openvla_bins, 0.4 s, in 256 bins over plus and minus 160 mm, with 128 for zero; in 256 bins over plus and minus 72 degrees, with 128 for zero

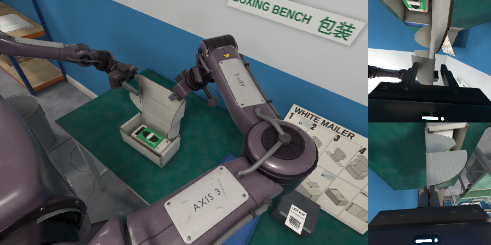R -39 -92 709, -55 29 78, -57 55 -61, 2. L -166 -134 780, 80 57 -19, 55 -57 60, 53. Base. Camera 732, 9 -67 -74

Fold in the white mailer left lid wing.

128 128 128 128 128 128 7 90 110 141 129 124 124 122 128 128 128
